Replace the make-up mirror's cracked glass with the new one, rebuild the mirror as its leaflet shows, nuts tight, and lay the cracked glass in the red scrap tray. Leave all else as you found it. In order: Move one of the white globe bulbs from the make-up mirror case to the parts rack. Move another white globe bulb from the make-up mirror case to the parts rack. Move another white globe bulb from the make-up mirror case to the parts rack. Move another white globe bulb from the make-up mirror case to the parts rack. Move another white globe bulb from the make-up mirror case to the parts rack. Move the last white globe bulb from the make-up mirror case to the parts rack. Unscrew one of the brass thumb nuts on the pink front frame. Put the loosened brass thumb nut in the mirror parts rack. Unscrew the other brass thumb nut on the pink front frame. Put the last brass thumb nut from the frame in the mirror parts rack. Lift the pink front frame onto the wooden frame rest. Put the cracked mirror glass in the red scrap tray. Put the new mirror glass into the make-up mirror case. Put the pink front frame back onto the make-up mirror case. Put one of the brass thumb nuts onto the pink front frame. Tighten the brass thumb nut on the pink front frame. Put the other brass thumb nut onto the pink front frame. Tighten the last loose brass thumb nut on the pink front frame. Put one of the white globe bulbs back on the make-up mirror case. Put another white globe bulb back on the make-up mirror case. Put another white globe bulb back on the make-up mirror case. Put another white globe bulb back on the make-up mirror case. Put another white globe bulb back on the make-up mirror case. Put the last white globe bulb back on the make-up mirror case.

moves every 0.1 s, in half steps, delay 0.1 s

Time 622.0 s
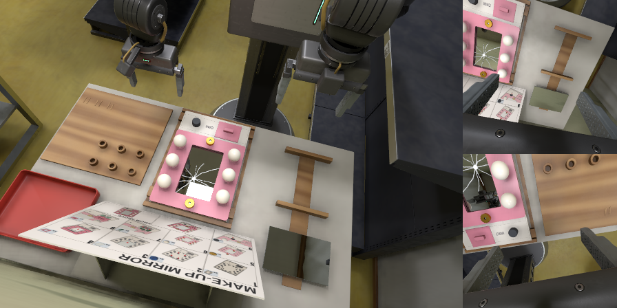C561 R466642374500600500402500518110e423566416 L549606339500600500598500482110e597529393

hold
R507496478496498501500e511488494
R517492445490496500500e529470483
R524488423484494501500e538468475 L502500500
R525488417482492502500
R525490417482492502500
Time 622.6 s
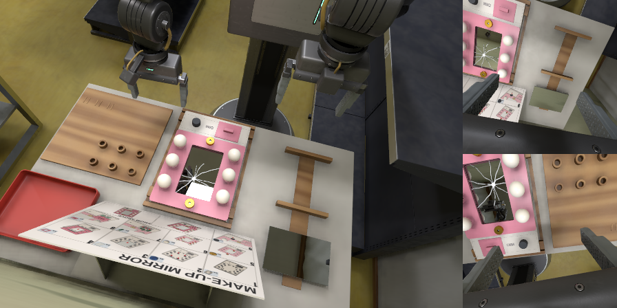C561 R470640360499600490401501514110e430561411 L549606339500600500598500482110e597528393

R523490415482492502500
R521488416482492500500e534496470
R525486415482492500500
R527484416482492502500
R527484416482494502500
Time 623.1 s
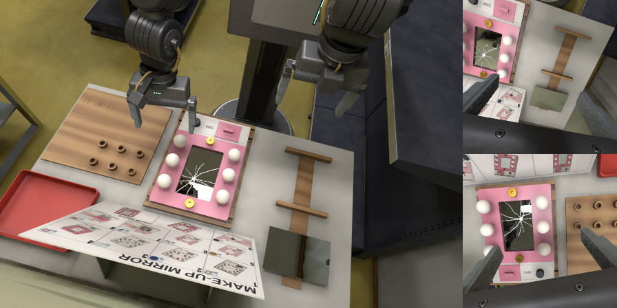C561 R477636337499597475400501507110e439561402 L549606339500600500598500482110e597529393

R527486416482494500500
R525486419482492502500
R525486417480492502500e537502472
R525486417482492502500
R525486417482492500500
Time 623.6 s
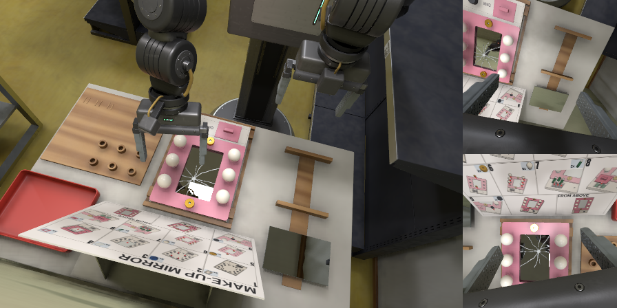C561 R483633314501592460400501500110e450562393 L549606339500600500598500482110e597528393

R525486419482492500500
R520490440486496501500
R509496474492498502500
hold
hold
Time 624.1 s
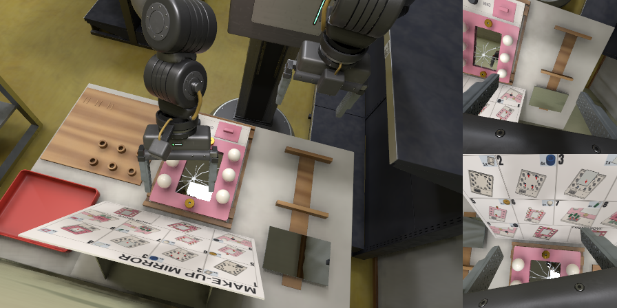C561 R487631302502587452400499496110e455565389 L549606339500600500598500482110e597529393

R499502506502502498495
R497518531508504498500
R490534559514508499490e478498513
R487540572518510498500
R488542576520510498495
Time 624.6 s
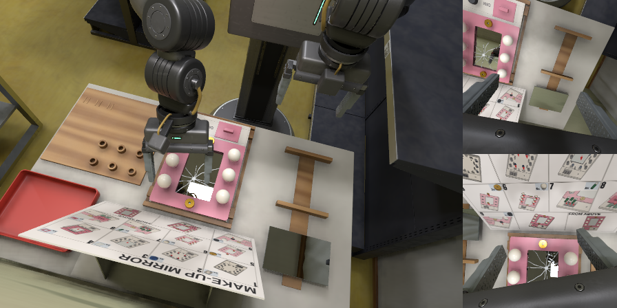C561 R486637313500591459400501501100e451565391 L549606339500600500598500482110e597529393

R490544578520510498500
R491546580520510498495
R490544578520510498500e476508511
R488542578520510498495
R490540578522510497500
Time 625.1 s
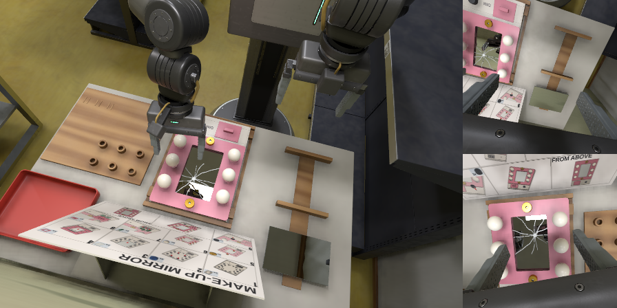C561 R483649334499597476401502511085e443568395 L549606339500600500598500482110e597529393

R490542576522510499495
R489544574520510500500
R492544575520510498495e477516509
R490540576520512498500
R489536570518510498500
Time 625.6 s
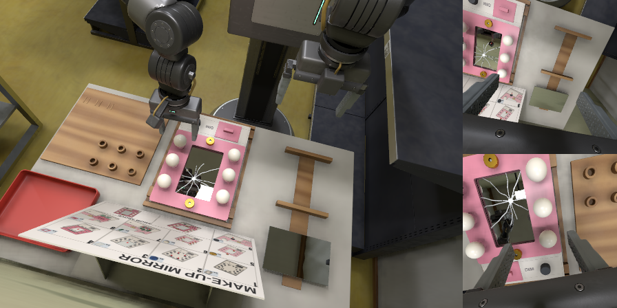C561 R480660354499600494402500521075e437573397 L549606339500600500598500482110e597529393

R493522544512506499500
hold
R502500500502500500500
hold
R500500500500498500497
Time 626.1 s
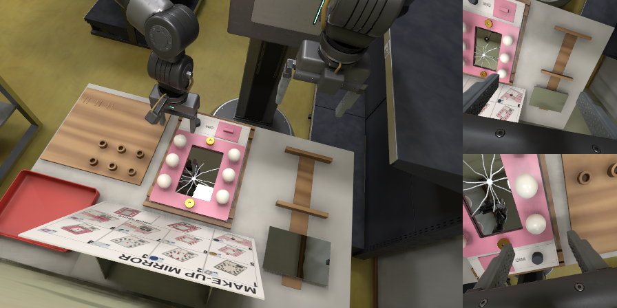C561 R479663360500600500403500524075e435575397 L549606339500600500598500482110e597529393

R500504500500486500500
R500510498500472500504
R501512494500466500500
R501512494500466500496
R501512496500466500500
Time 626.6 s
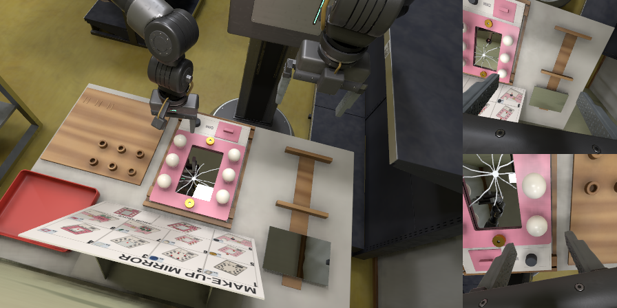C561 R479665359500600500400500500065e435576396 L549606339500600500598500482110e597529393

R502512498500466500497
R501512496500466500500e505498497
R501512496500464500497
R503510495500466500500
R501512496500466500497
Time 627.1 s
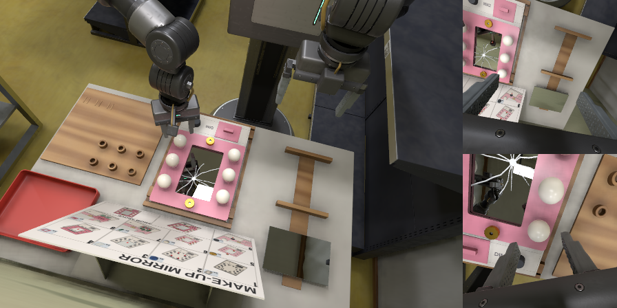C561 R479669358500600500405500468059e437577395 L549606339500600500598500482110e597529393

R499512496500466500500
R501510496498468500500
R502506498498480500500
hold
hold
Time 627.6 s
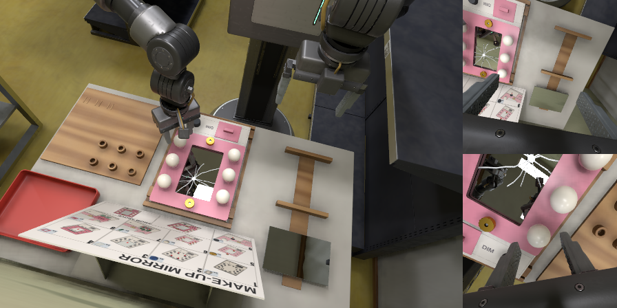C561 R479671357500600500415499448056e437578394 L549606339500600500598500482110e597529393

R500520500
R500540500
R500550502
R500546500e502524489
R500528500
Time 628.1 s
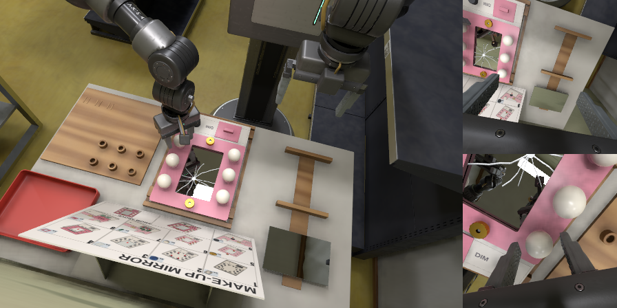C561 R479681357500600500415500448056e437584392 L549606339500600500598500482110e597529393

R500508502
hold
R500500500
R500500498500500500497
R500500500
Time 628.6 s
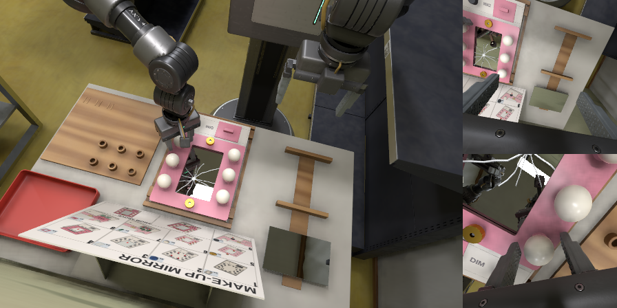C561 R479682357500600500415499448053e438584391 L549606339500600500598500482110e597529393

R500500502500500500497
hold
R500498500500500500497
hold
R500500500500500500497
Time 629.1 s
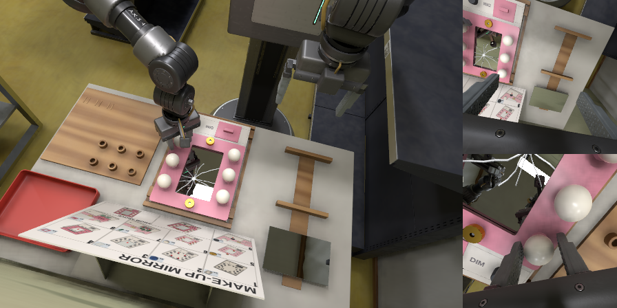C561 R479682357500600500415500448047e437584392 L549606339500600500598500482110e597529393

hold
R500500500500500500497
hold
R500500500500500500497
hold
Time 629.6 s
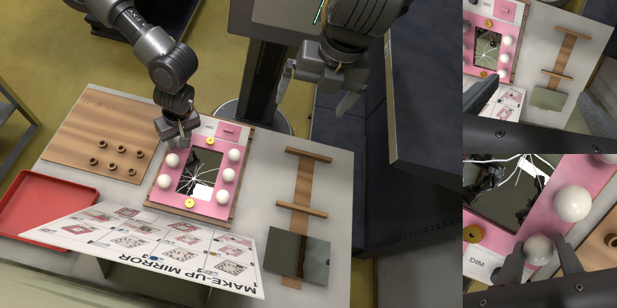C561 R479682357500600500415500448038e437584392 L549606339500600500598500482110e597529393

R500500500500500500497
hold
R500500500500500500497
hold
R500500500500500500497
hold
hold
R500498498
R500496498
hold
R500494498
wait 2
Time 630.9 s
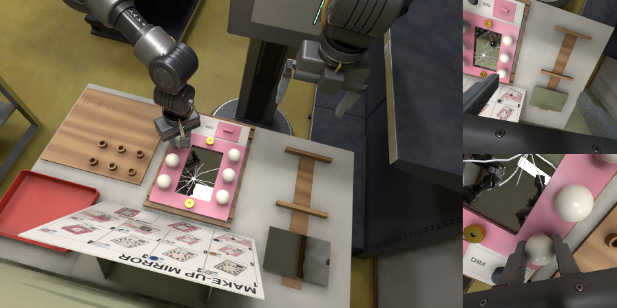C561 R480682357500600500415500448035e438584391 L549606339500600500598500482110e597529393

R500494498500472500500
R499494496500442500500
R500494498500430500500
R498494498500428500507e506482501
R496494501500426500500
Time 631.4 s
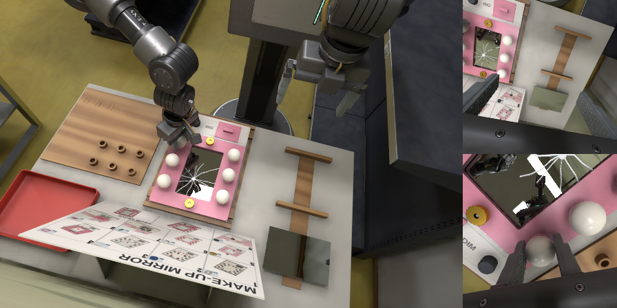C561 R480681357501600500446500416036e438583391 L549606339500600500598500482110e597528393

R496496499498426500500
R498496498498428500507
R498498498498432502500
R499498496500456502500
R499498496500482500500
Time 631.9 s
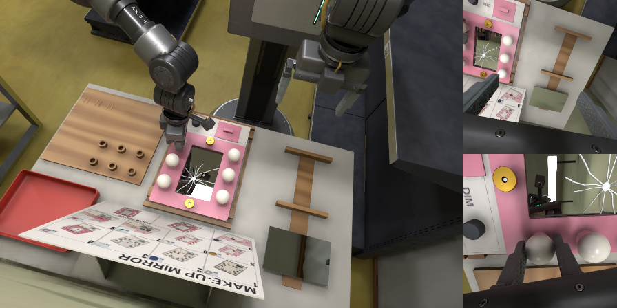C561 R480681357500600500500500400036e439581391 L549606339500600500598500481110e597528393

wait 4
R499498496498500500504
hold
hold
R500496498
R500494498
R500492498
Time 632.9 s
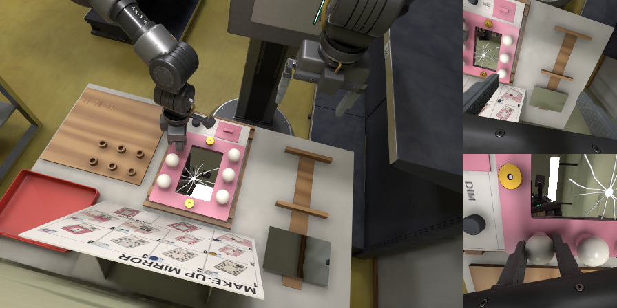C561 R480681357500600500502500400036e439581391 L549606339500600500598500482110e597529393

R499490496e504488501
hold
R500494498
R500494498
R500496498500500500500
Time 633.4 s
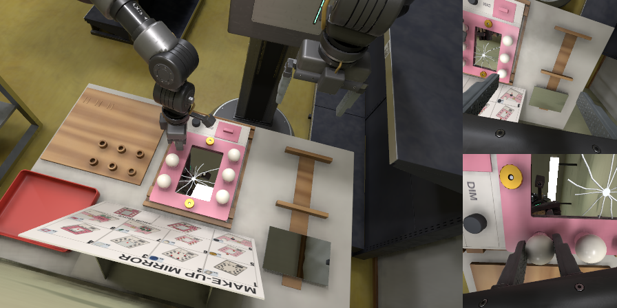C561 R480680357500600500502500400035e439579392 L549606339500600500598500482110e597528393

hold
hold
R500486498
R500474498
R500468500
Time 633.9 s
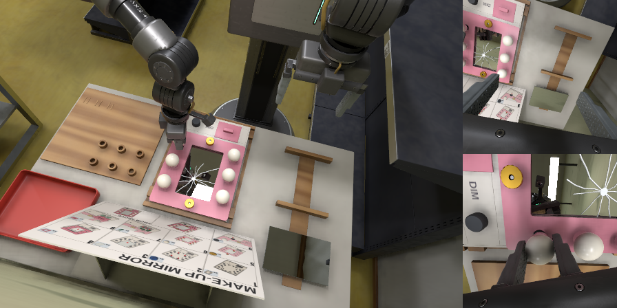C561 R479677357500600500502500400035e439577393 L549606339500600500598500482110e597528393

R498468500500502500500
R482466500500512500500
R461466500500522500500
R447480499500528500500
R441496501502532500500
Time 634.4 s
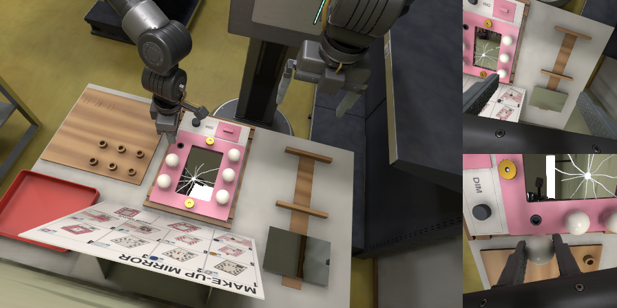C561 R472669357500600499488499401035e435573398 L549606339500600500598500482110e597528393

R438500499500534500500e471502527
R437500501500534502500
R439500501500532502500
R439502501500532500500
R439502501500532500500
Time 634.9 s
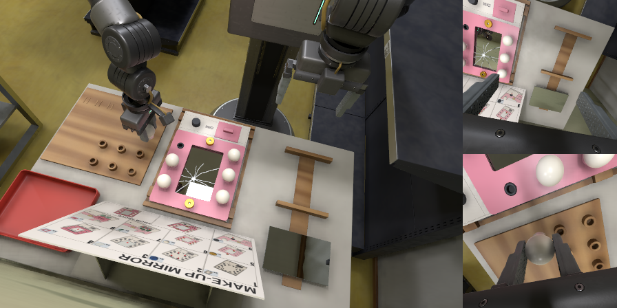C561 R455669357500600500458500409035e427575405 L549606339500600500598500482110e597528393

R436502499500534500500
R438504499500532500500
R438504499500532502500e482506520
R438502499500532502500
R438500499498532500500
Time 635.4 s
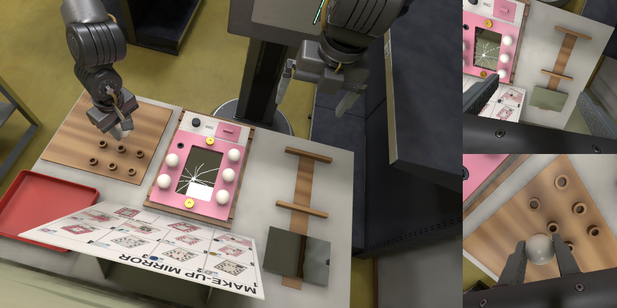C561 R438670357500600500432500426035e421578411 L549606339500600500598500482110e597529393

R439502501500532500500
R439504501500532500500
R445518502500528502500
R453532502500520502500
R473524500500510500500
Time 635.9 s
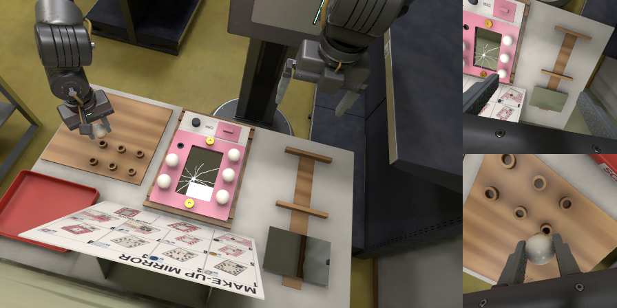C561 R423674357500600500415500447035e417583414 L549606339500600500598500482110e597529393

hold
hold
hold
hold
R500508500
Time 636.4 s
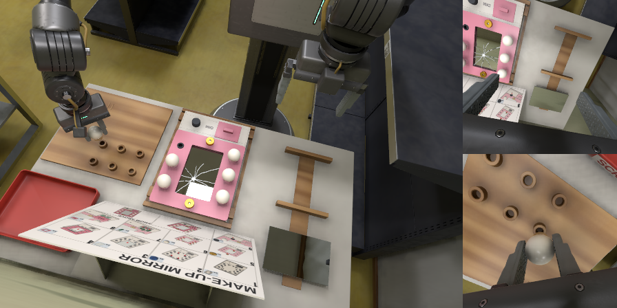C561 R422675357500600500415500448035e417584414 L549606339500600500598500482110e597529393

R500516500
R500520500
R502518500
R502510502
hold
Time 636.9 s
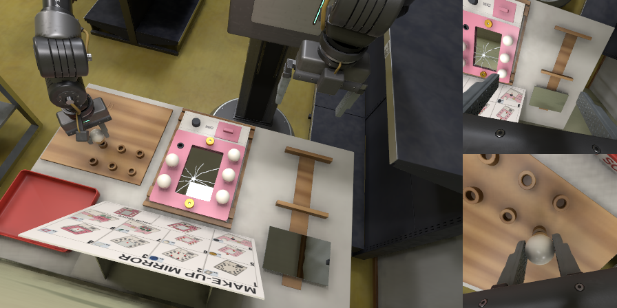C561 R422679357500600500415500448035e417586413 L549606339500600500598500482110e597529393

hold
hold
R500504500
R500508500e496514501
R500512500
R500512500
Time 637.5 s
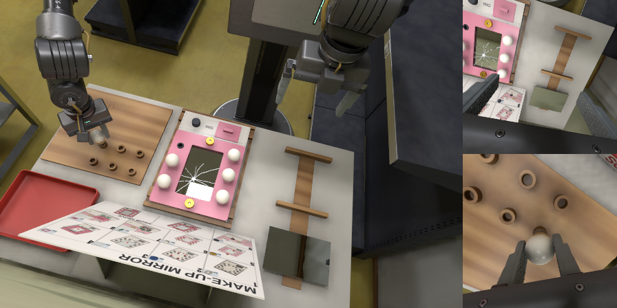C561 R422680357500600500415500448035e416588413 L549606339500600500598500482110e597529393

R500510500
R500508502
R500506502
hold
hold
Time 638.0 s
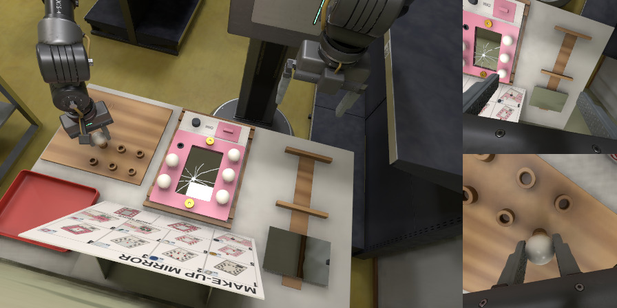C561 R422683357500600500415500448035e416590413 L549606339500600500598500482110e597529393

hold
R500498500500500500521
hold
hold
hold
hold
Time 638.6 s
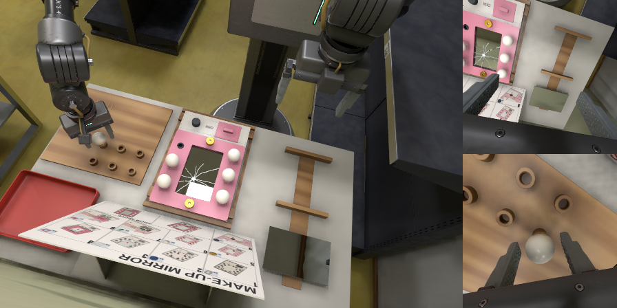C561 R422683357500600500415500448056e416589413 L549606339500600500598500482110e597529393

hold
R502478500
R502456500
R508442498
R520438496
R546454486
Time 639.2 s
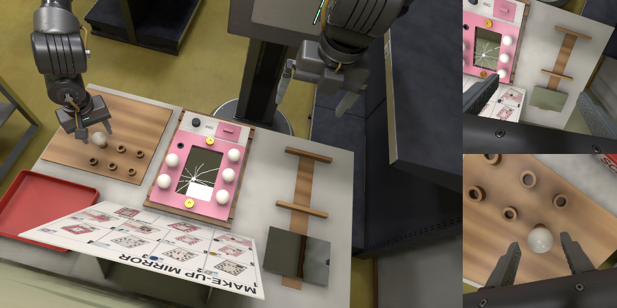C561 R423673357500600500415500448056e417584414 L549606339500600500598500482110e597529393

R571476476
R582490472
R586494473
R587498475
R589500475
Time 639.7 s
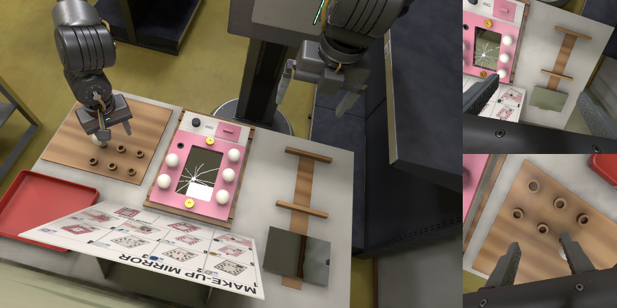C561 R443668350500600500415500448056e425582404 L549606338500600500598500482110e597529393

R589500475e544494456
R589500475e552482456
R591500474e558478457
R585506477
R570520483
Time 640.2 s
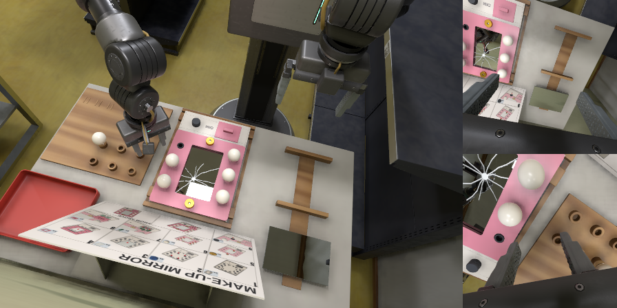C561 R467668344500600500415500448056e439579392 L549606339500600500598500482110e597528393

R550534487
R525544493
R507546496498500500500
R500542500
R498532500
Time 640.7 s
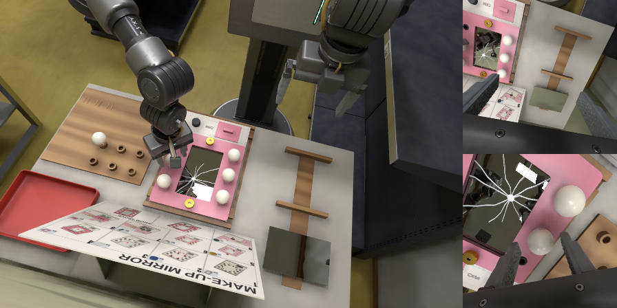C561 R476678341500600500415500448056e443586387 L549606339500600500598500482110e597528393

R498518500
hold
R500500500
hold
R500500500500500500494
hold
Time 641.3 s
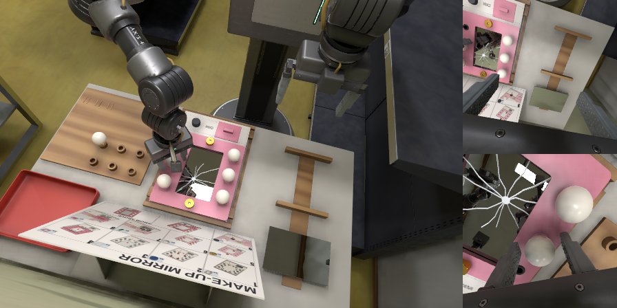C561 R476682341500600500415500448056e443588387 L549606339500600500598500482110e597528393

hold
R500498502500500500494
hold
R500500500500500500494
hold
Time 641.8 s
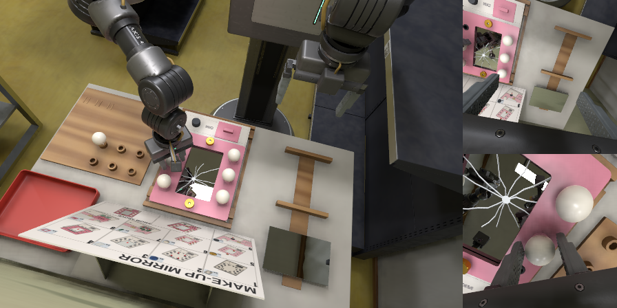C561 R476682341500600500415500448040e443588387 L549606339500600500598500482110e597528393

R500500500500500500494
hold
R500500500500500500494
hold
R500500500500500500494
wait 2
R500496500
R500494500
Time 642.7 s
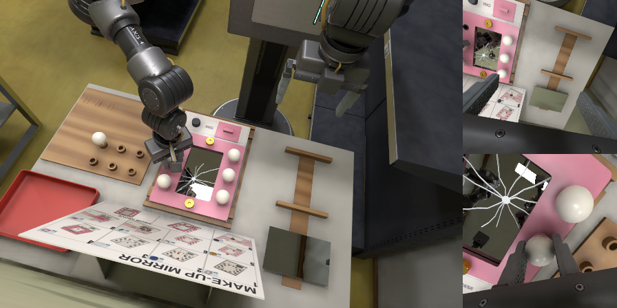C561 R476682341500600500415500448035e443588387 L549606339500600500598500482110e597528393

R500492500
R500490500
R500488500
R500492500
hold
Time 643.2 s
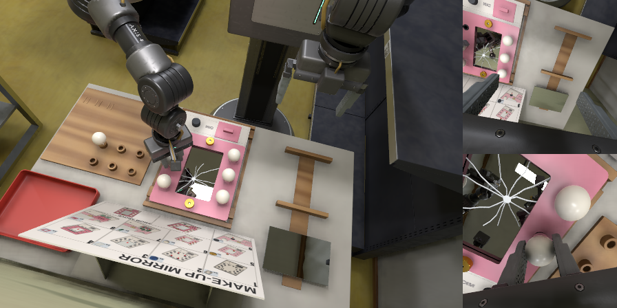C561 R476680341500600500415500448035e443587387 L549606339500600500598500482110e597528393

hold
hold
hold
R502480500
R498458500
R484448499
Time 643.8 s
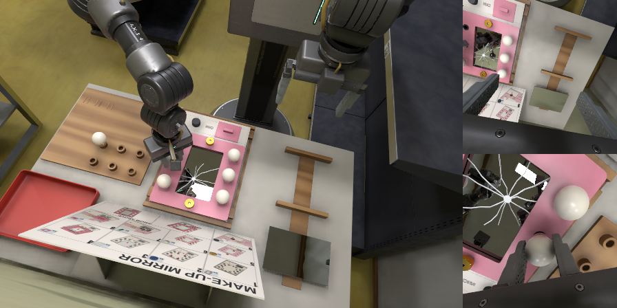C561 R476677341500600499415500448035e443584388 L549606339500600500598500482110e597528393

R463450500
R441464501
R421480505
R413494505
R413498505
